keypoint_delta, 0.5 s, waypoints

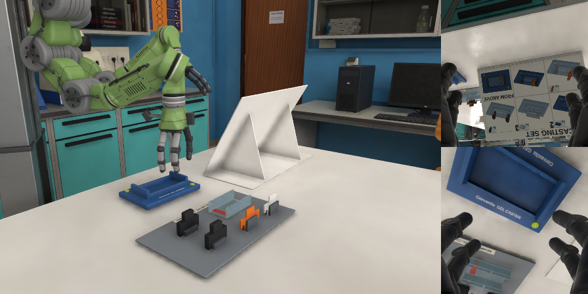R -121 296 896, 0 100 0, 22 0 98, 91, tips 18 -55 147, 18 51 147, -18 51 147, -18 -51 147. L -117 168 1349, 37 85 -38, 78 -7 62, 126, tips 18 74 147, 18 -74 147, -18 -74 147, -18 74 147. Base. Camera 1297, 0 28 96, 100 0 0

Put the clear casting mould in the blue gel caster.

R540504471532499512468500487t500509500i500490500m500490500r500510500 L500500500 B500500500
